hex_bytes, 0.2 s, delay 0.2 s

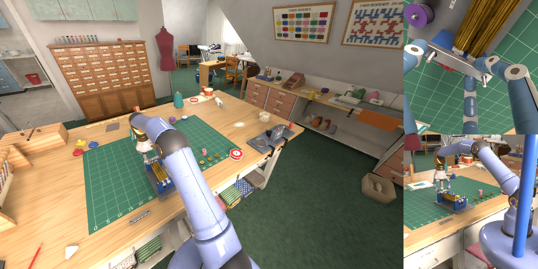R -287 597 573, 0 100 0, -82 0 -58, 48, tips 0 -66 146, 13 6 146, -14 7 146. Camera 689, 0 60 80, 100 0 0

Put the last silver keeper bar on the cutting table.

8047E97F2800800801C4380080080080C81180D80B813804
